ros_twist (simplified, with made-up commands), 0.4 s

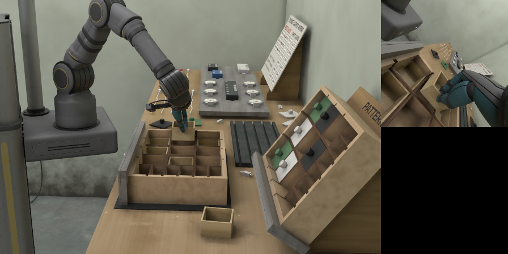R 344 -243 109, 20 11 -97, 34 92 17, 0, tips 13 34 104, 18 43 106, 4 45 105. Base. Camera -85 -1601 593, 30 90 -32, 95 -31 1

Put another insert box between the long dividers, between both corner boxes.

twist: {linear: {x: 0.000, y: 0.002, z: -0.023}, angular: {x: 0.00, y: 0.00, z: 0.00}}
gripper: {position: 0.000}
thumb: {thumb_x: 0.000, thumb_y: 0.000, thumb_z: 0.000}
index: {index_x: 0.000, index_y: 0.000, index_z: 0.000}
middle: {middle_x: 0.000, middle_y: 0.000, middle_z: 0.000}
cmd_vel: {linear: {x: 0.000, y: 0.000}, angular: {z: 0.000}}
